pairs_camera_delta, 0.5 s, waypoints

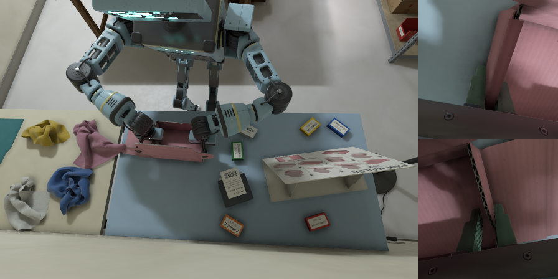R -250 8 1021, 6 33 94, -99 -8 9, 18. L -22 27 1009, 5 35 94, -99 -7 8, 9. Base. Camera 980, -6 -34 -94

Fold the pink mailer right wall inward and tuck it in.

R: position x=-7 y=+0 z=-3 rotation rx=-0.2 ry=+0.0 rz=+0.0 grip=-18 | L: position x=+7 y=+5 z=+15 rotation rx=+0.7 ry=+0.8 rz=-0.5 grip=-2 | base forward=+0 left=+0 turn_left=+0.0
